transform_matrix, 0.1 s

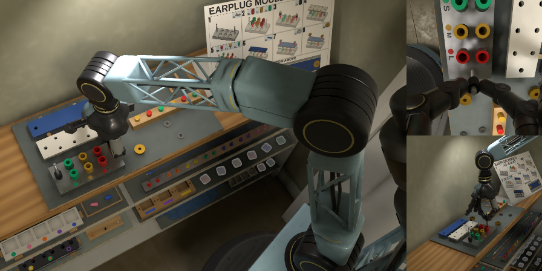R 643 177 96, 2 -1 -100, 94 -35 2, 12, tips 0 -19 175, 30 102 174, 0 16 177, -30 94 176. Camera 187 508 1108, 25 -44 -86, -74 -66 12
matrix: 0.352 0.936 0.021 0.643 0.936 -0.352 -0.008 0.177 -0.001 0.022 -1.000 0.096; gripper: 0.012; thumb: 0.000 -0.019 0.175; index: 0.030 0.102 0.174; middle: 0.000 0.016 0.177; ring: -0.030 0.094 0.176

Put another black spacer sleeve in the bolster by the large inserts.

matrix: 0.352 0.936 0.023 0.643 0.936 -0.352 -0.008 0.177 0.000 0.024 -1.000 0.085; gripper: 0.000; thumb: 0.000 -0.011 0.172; index: 0.030 0.109 0.169; middle: 0.000 0.004 0.172; ring: -0.030 0.094 0.177
